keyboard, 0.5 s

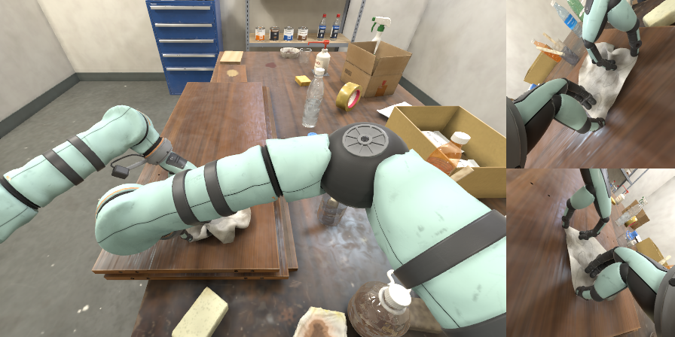R -121 422 258, 0 100 0, 49 0 87, 28, tips 13 19 105, 18 59 105, 4 60 105. L -153 423 360, 0 100 0, -100 0 9, 27, tips 13 -19 104, 17 -59 105, 4 -59 105. Camera 483, 0 69 73, 100 -1 0

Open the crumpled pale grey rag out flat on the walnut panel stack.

R> f1 x10 thumb 0 6 0 index 0 -7 0 middle 0 -7 0 L> w1 x12 thumb 0 -6 0 index 0 8 0 middle 0 8 0
